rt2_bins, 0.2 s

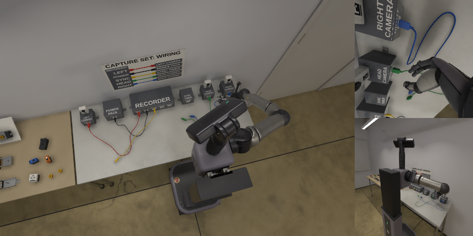R 460 -246 107, 50 79 -34, -30 -21 -93, 23, tips 13 22 104, 20 57 105, 5 57 106, -8 34 55. Base. Camera -156 229 1514, 36 -10 -93, -24 -97 1

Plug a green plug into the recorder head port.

0 118 144 127 111 135 149 183 128 128 128 128 128 128 128 128 128 128 128 128 128 128 128
